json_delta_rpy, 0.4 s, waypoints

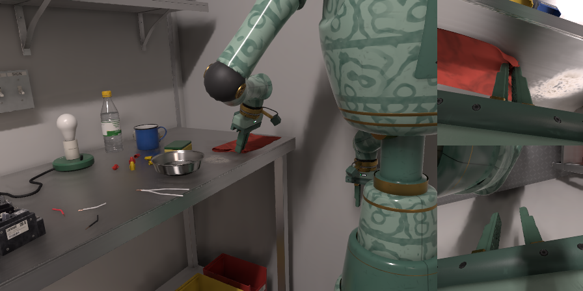R 210 -28 712, -1 0 -100, 71 71 0, 30. L 302 356 916, 26 24 -94, -73 68 -3, 7. Camera -807 570 1212, 96 -13 -24, -15 -99 -7

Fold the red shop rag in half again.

{"right": {"position": {"x": 0.5, "y": 0.3, "z": -0.1}}, "left": {"position": {"x": 4.2, "y": -3.4, "z": -4.3}, "rotation": {"roll": -0.2, "pitch": 0.3, "yaw": 0.0}, "grip": 0.07}}
